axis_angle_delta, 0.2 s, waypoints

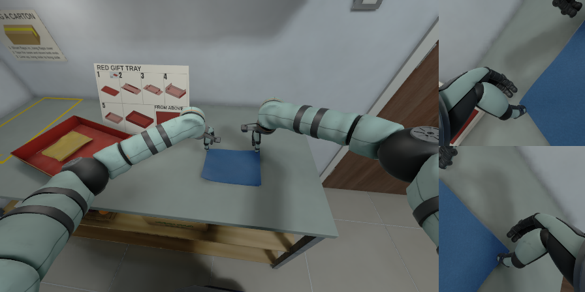R 637 -56 831, -26 0 -97, 96 9 -26, 35, tips 13 16 104, 18 63 105, 3 63 106. L 631 130 822, -7 0 -100, -99 11 7, 27, tips 13 -19 105, 18 -60 105, 3 -59 105. Base. Head 8 36. Camera 179 13 1313, 67 11 -73, 14 -99 -3

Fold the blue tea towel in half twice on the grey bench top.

right position: -0.1 0.6 -3.3; rotation: -0.54 0.14 -0.83 0.9; gripper: 3.4; thumb: 0.0 0.0 0.0; index: 0.0 0.0 0.0; middle: 0.0 0.0 0.0
left position: 0.5 -0.9 -2.6; rotation: 0.02 -0.06 1.00 2.0; thumb: 0.0 0.0 0.0; index: 0.0 -0.1 0.0; middle: 0.0 0.0 0.0
base: 0.0 0.0 0.0
head: -0.4 0.0
